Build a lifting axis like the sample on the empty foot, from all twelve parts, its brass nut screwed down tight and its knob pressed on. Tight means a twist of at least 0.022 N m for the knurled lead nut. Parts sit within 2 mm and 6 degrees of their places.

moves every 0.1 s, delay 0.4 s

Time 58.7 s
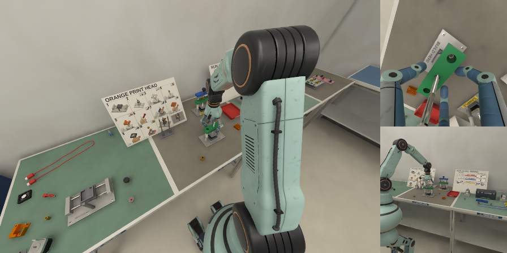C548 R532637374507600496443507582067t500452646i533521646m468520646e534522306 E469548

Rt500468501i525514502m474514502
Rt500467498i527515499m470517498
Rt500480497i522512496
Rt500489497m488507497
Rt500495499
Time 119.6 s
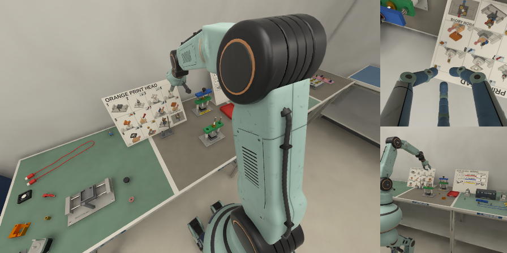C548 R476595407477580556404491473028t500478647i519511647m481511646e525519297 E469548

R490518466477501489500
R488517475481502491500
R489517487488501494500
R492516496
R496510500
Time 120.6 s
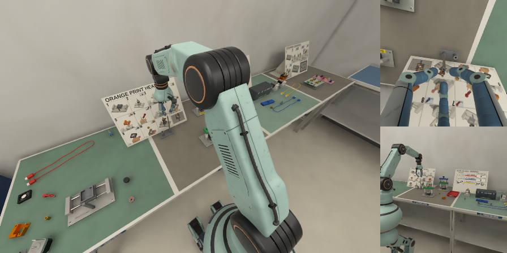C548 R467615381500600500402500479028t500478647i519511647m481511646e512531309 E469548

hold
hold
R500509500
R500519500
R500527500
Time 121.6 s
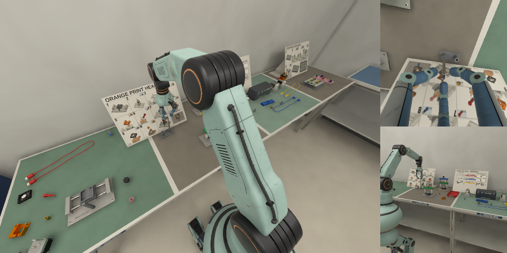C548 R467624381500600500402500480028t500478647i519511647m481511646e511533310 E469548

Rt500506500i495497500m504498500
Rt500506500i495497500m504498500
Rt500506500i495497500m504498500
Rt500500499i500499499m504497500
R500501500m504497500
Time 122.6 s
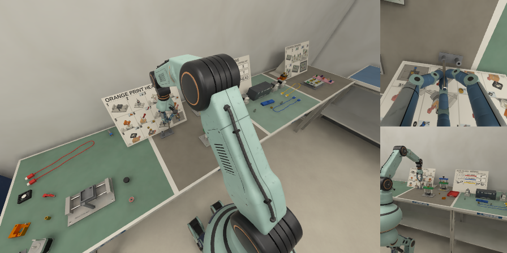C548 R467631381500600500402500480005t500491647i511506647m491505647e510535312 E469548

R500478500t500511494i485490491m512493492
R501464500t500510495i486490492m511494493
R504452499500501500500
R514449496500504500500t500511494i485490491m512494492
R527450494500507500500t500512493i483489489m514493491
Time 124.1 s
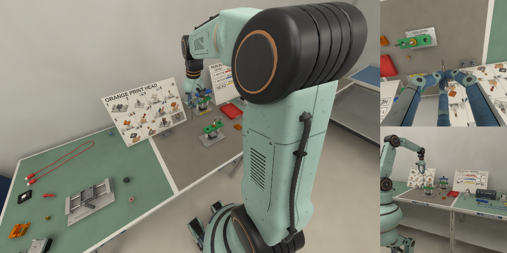C548 R506598372499600501401499516002t500494647i509506647m491505646e530515291 E469548

R508507498
R502502500500501500500t500509496i486491492m512496494
hold
Ri486490491
hold
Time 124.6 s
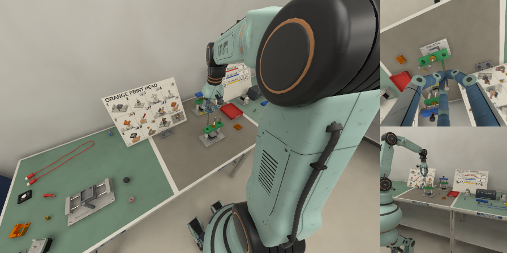C548 R525603367500600500405500532002t500494647i509506647m491505646e536512285 E469548

hold
hold
hold
R501501501495500501500
R502502501491500503500
R502502502493500503500
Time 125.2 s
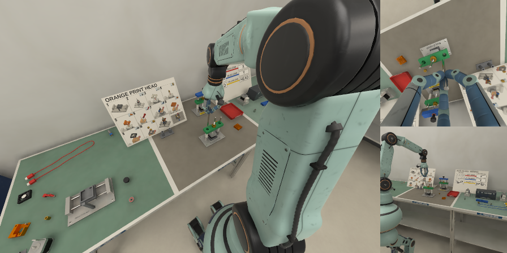C548 R525603368500600500406500533002t500494647i509506648m491505646e536512285 E469548

hold
R500499499
hold
hold
hold
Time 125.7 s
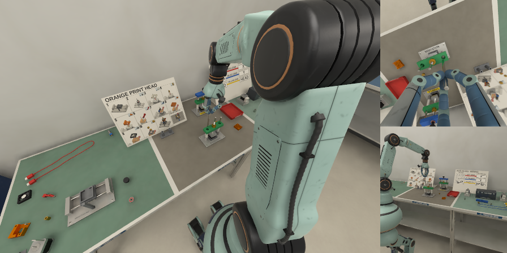C548 R525603368497600491406500533002t500494647i509506648m491505646e536513290 E469548

hold
Rt501509495i485491490m513496493
hold
hold
hold
hold
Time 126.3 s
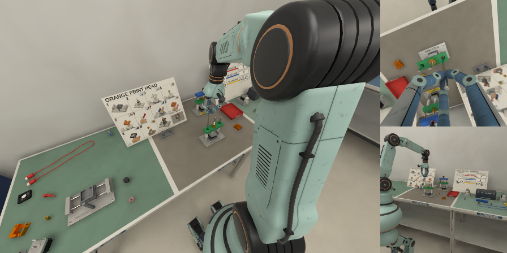C548 R525603368497600492406500533002t500494647i509506648m491505646e536513290 E469548

hold
R500506496
R501511493
R501513495
R500514498
R500513500
R500510500
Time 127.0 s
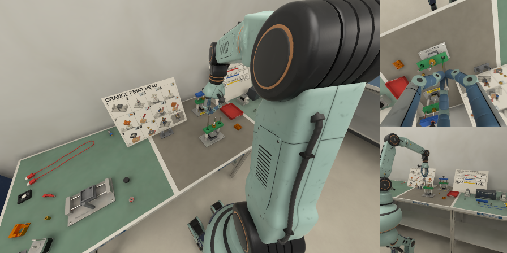C548 R525604367497600492406500533002t500494647i509506647m491506646e536513290 E469548

R500505500
hold
hold
R500510500t501508496i484490490
R500520500
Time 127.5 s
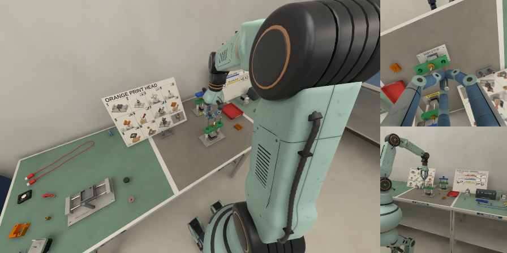C548 R526611366497600491406500533002t500494647i509506647m491506646e536514291 E469548

R500523500
R500522500t501509495i482490489m515495492
R500517500501500500500t501509495i483490489m514495492
R500512500t501508496i484491490m513496493
R500506500t501508496
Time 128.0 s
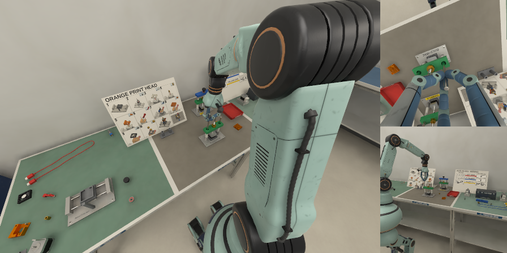C548 R526617366497600491406500533002t500494647i509506647m491506646e535515294 E469548

Rt501508496
Rt501510495i483490489m515495491
Rt501511494i481489488m517494490
Rt501511493i480489487m518493489
R500500500t501511494
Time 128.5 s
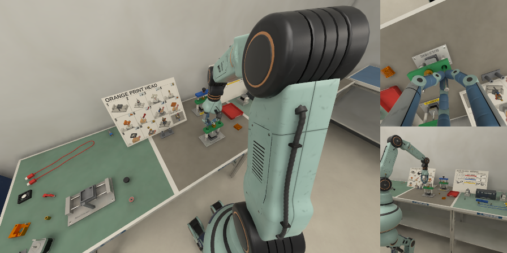C548 R526623366497600492406499533002t500494647i509506647m492506646e535516296 E469548

R500497500t501511494
R500497500
Rt501507497i485491491m513496493
Rt501507497
Rt501507496
Rt501508496i482491489
hold
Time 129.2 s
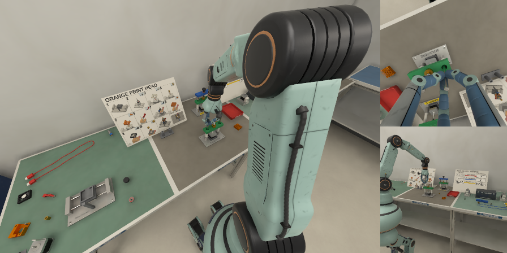C548 R526622366497600492406499533002t500494647i509506647m492506646e535516295 E469548

hold
hold
R500500501499500500500
R501500502498500501500
R501500502498500501500
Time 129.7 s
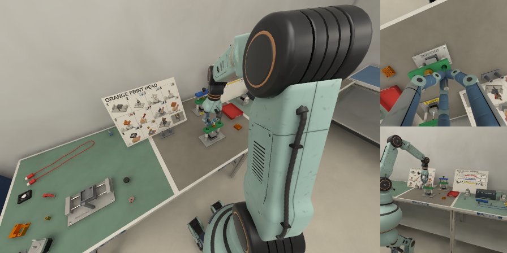C548 R526622366497600492406499533002t500494647i509506647m491506646e535516295 E469548

hold
R500502500
R500503499t501507496
R500503500
R500503500
hold
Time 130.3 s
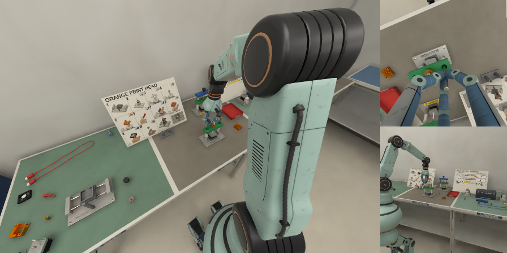C548 R526622366496599490406499533002t500494647i509506647m491506646e535517297 E469548

hold
R500500500t501507497
Rt501507496m512496493
R500501500t501507496
R500508499501500500500t501507496
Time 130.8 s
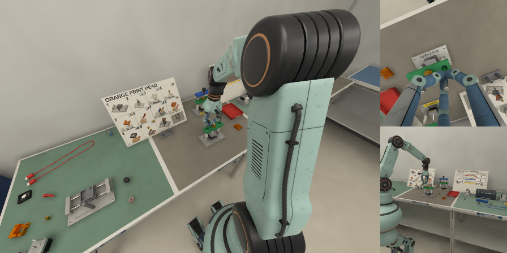C548 R526624366496599490406499533002t500494647i509506647m491506646e535517297 E469548

R499515499502500499500t501507497m513496493
R499515499
R499511499t501506497i486493492m510497495
R500507500t500502499i495498498m503499499
Rt500499500i501501500m499501500
Rt500497500i503502500m497502500
R500501500t500495500i504502500m496503500
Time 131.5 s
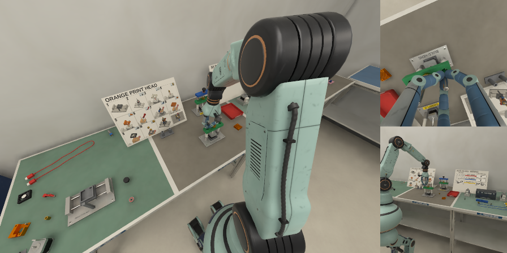C548 R526630366497600492406500533002t500493647i509506647m491506646e535518299 E469548

Rt500487499i508504499m490505500
Rt500490499i506503499m494503500
Ri503501499m497501500
hold
R500498500
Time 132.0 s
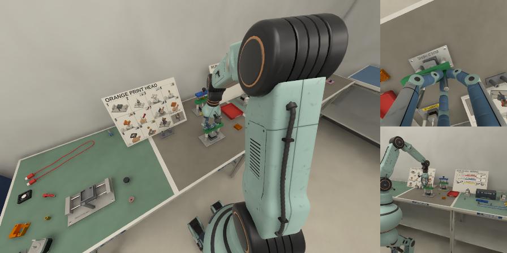C548 R526630366497600492406500533010t500489647i513508648m488508646e535518299 E469548

R500490500
R500479500m500500501
R501470499
R501466497501500499500t500494500i505503500m495503500
R502473498506501498500
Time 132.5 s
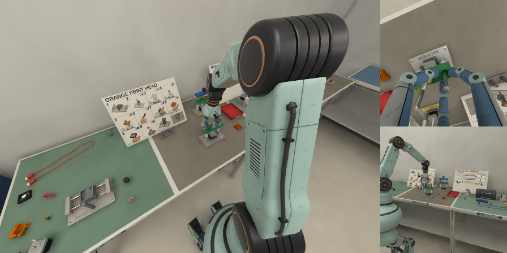C548 R526630366497600492406500533023t500481646i517510647m483510646e535518299 E469548

R504482501512501497500
R509483513518502498500
R513479525523503499500
R515476533527504500500
R515473537529504500500
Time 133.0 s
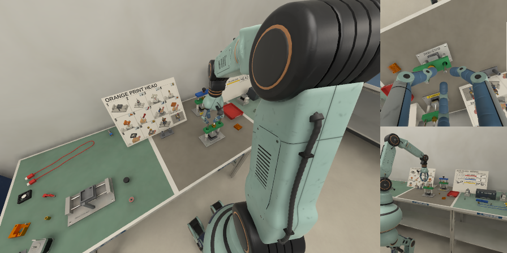C548 R527615365499600498406499534032t500476646i521512647m480512646e536513290 E469548

R515468536530503500500
R516465532530503501500
R519463525528504500500
R521464516525504500500
R520474505517503500500
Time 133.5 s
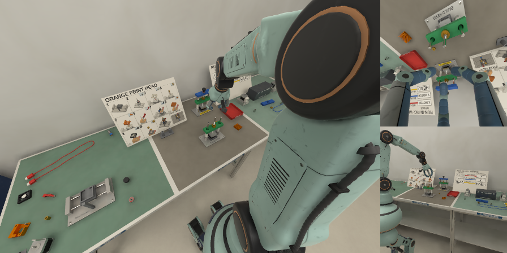C548 R534602382501590543408484535034t500475646i522513647m478513646e537509277 E469548

R517486497510503499500
R510495496
hold
hold
R501500501
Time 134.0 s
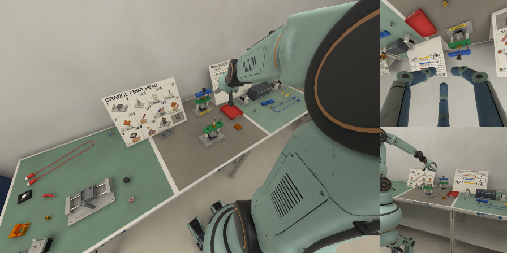C548 R544585392504565576410470531034t500475646i522513647m478513646e538507266 E469548

hold
hold
hold
B500498500
B500495500
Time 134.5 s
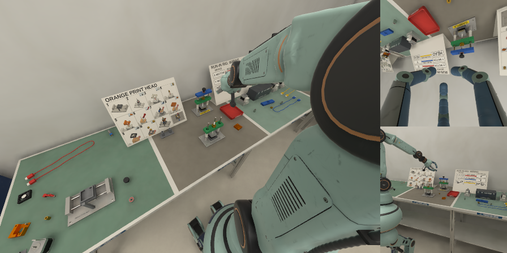C548 R545584391505564577410470532034t500475646i522513647m478513646e538507264 E469548

B500492500
B499488500
R500500500 B499484500
B499481500
B499479500
B499476500
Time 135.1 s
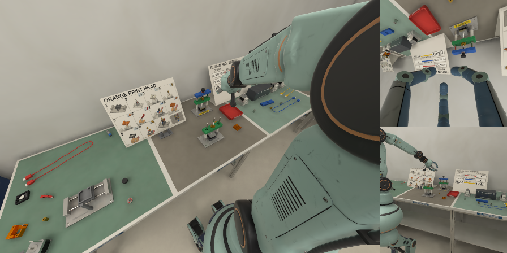C548 R545584391506564577410470532034t500475646i522513647m478513646e538507264 E469548

B499473501
B498470501
B498468500
B498466500
B499465500
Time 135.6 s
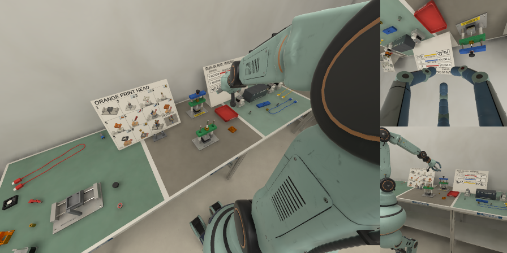C548 R545584391506564577410470532034t500475646i522513647m478513646e539507264 E469548

B498463500
B498462500
B498462501
B498461501
B498461500
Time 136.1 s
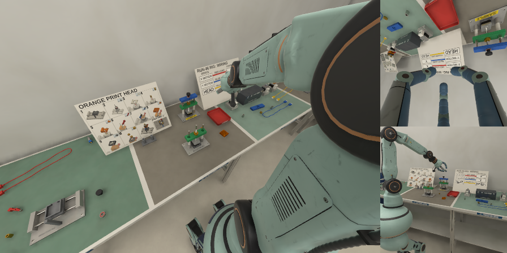C548 R545584391506564577410470532034t500475646i522513647m478513646e538507264 E469548

B498461500
B498462500
B498463500
B498464500
B499465501
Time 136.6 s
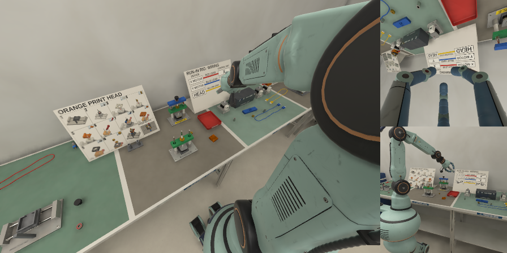C548 R545584391505564577410470532034t500475646i522513647m478513646e538507264 E469548

B499467501
B499469500
B498471500
B498474500
B499477500
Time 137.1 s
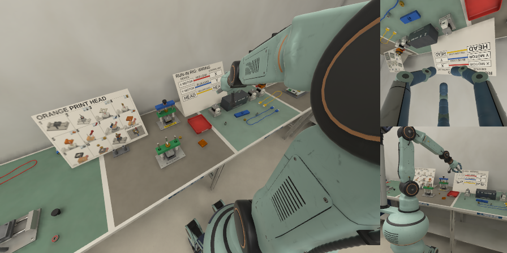C548 R545584391505564577410470532034t500475646i522513647m478513646e536507263 E469548

B499479500
B499482500
B499486500
B500489500
B500493500
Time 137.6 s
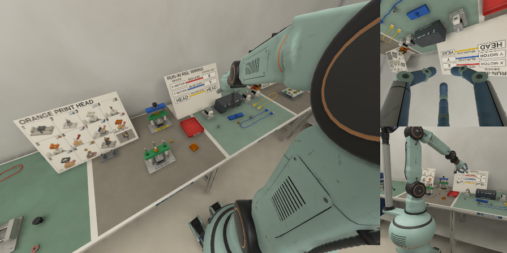C548 R545584391505564577410470532034t500475646i522513647m478513646e538507264 E469548

B500496500
hold
hold
hold
hold
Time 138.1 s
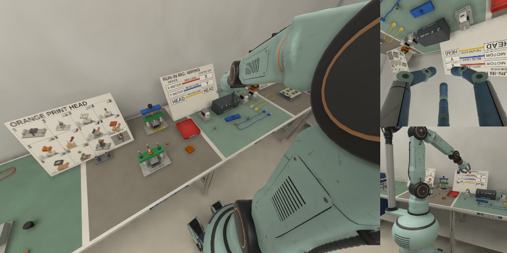C548 R545584391505564577410470532034t500475646i522513647m478513646e538507264 E469548

hold
R500507506498500500500
R500517511495500500500
R500531513489501500500
R500542510483501501500
R499548503477501501500
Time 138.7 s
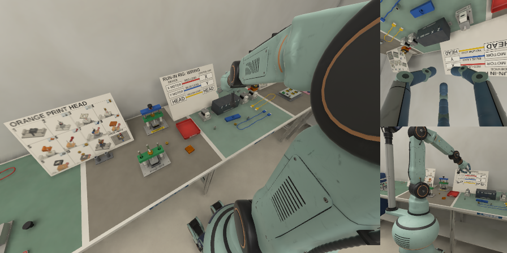C548 R545584391505564577410470532034t500475646i522513647m478513646e538507264 E469548

R498551496474501501500
R497548489473500502500
R496546485472500502500
R494544484472500503500
R493546485473500503500
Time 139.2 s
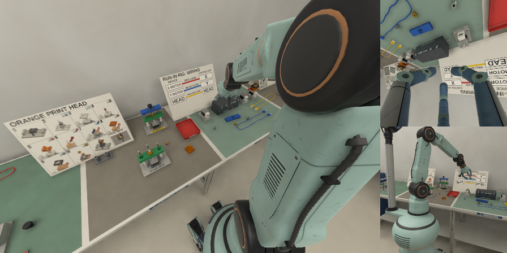C548 R545603395506581558411478539034t500475646i522513647m478513646e538510282 E469548

R494546492480501503500
R496544499488501502500
R498533501495500501500
R499521501
R500510500
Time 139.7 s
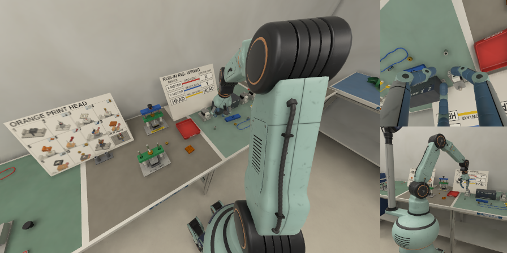C548 R542631386501600507412498547034t500475646i522513647m478513646e539524309 E469548

R500503501500500500500
hold
hold
hold
hold
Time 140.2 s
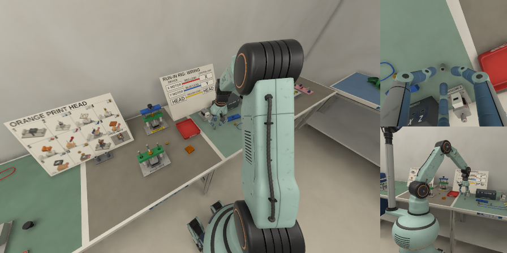C548 R541644386500600500412500547034t500475646i522513647m478513646e539529316 E469548

hold
R501505504
R502512507
R502521506
R501525503t500504500i496498500m504498500
R500522501
R500516500i496497500
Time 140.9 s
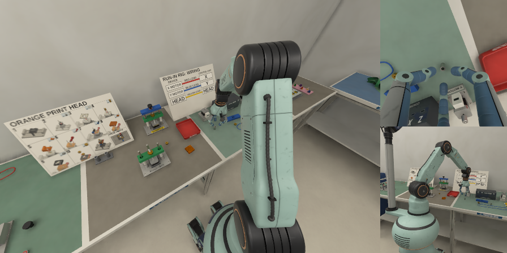C548 R541646387500600500412500547034t500475646i522513647m478513646e539530317 E469548

R500508500t500504500i495497500m504498500
Rm504498500
Rt500504501i495498500
Rt500504501i495497500m504498501
Rt500504500i495497500m504497500
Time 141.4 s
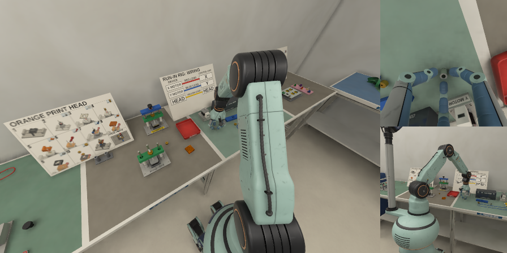C548 R542656388500600500412500547025t500479646i518510647m482510646e539536323 E469548

Rt500506500i495497500m504497500
Rt500506500i499499500m505497500
Rt500502499i496498498m504498498
Rt500506496i490494494m510494494
R500501500t500510493i484491490m515491490
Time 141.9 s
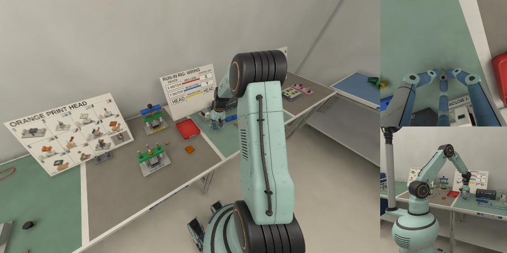C548 R542656388500600500412500547013t500484647i512507647m487508647e539536323 E469548

Rt500509495i487493492m511493493
Ri488494493m510494494
R500494500
R500485500
R500471499
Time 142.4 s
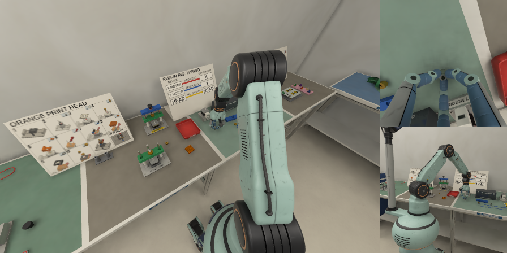C548 R542656388500600500412500547009t500486646i510506646m489507646e539536323 E469548

R499458499
R497448497t500509496i488493493m511493493
R493444495t500510495i487492492m513492492
R487444491t500512494i485491491m514491491
R480447487499499500500i484491490
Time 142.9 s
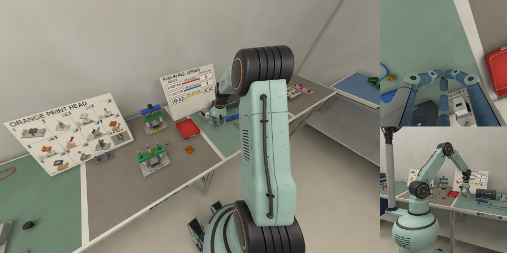C548 R542647388500600500412500547009t500486646i510506646m489507646e539532320 E469548

R473451482499498500500m514491491
R466458478
R460465474500498501500
R456473471
R453481470499498500500
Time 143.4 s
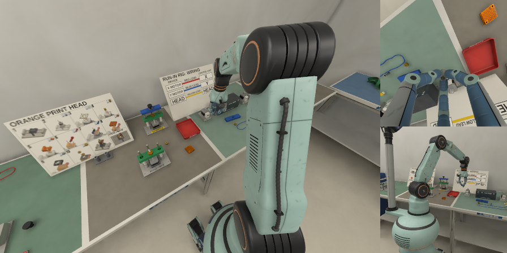C548 R535618383500600500411500546009t500486646i510505646m489506646e537521305 E469548

R451488468499498500500
R449493468499497501500
R449497467
R449500467499498501500
R450501467500498501500
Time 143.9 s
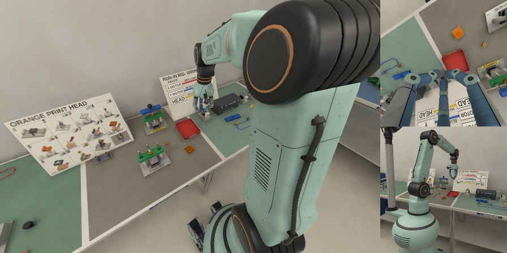C548 R512602369501600501410500543009t500486646i510505646m489506646e533513289 E469548

R449501468500497501500
R448501467499497501500
R449501468499498501500
R448502467499498501500
R449504467499498501500
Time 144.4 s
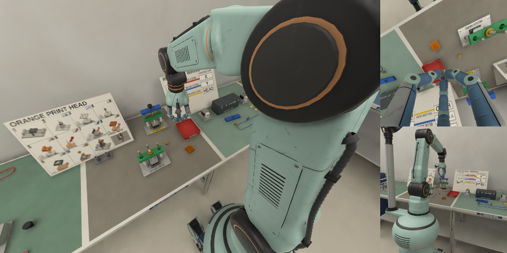C548 R485601351500600501408500540009t500486646i510505646m489506646e530511281 E469548

R450508468499498501500
R453514470499498501500
R459522474500498501500
R471525482
R485524490499499501500
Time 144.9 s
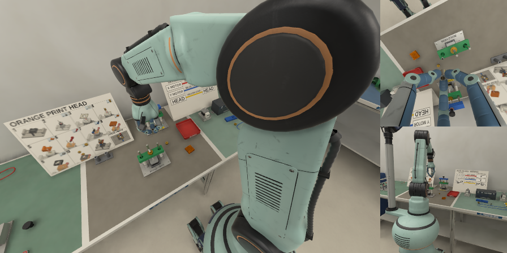C548 R458601333501600501407500536009t500486646i510505646m489506646e523512280 E469548

R495516496
R499507499
R499502500
hold
hold
